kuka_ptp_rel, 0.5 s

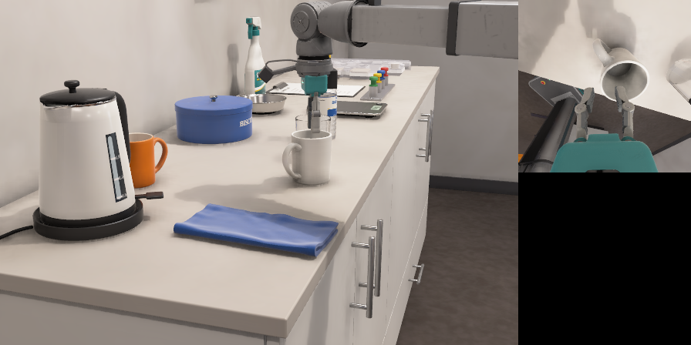R joints 69 181 166 0 -90 -49, 342 -772 121, 0 0 -100, -35 -94 0, 30. Torso joints 697. Camera 962 282 396, -41 -86 -29, -90 43 -1

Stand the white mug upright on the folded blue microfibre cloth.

SET_torso({t1 -44.1})
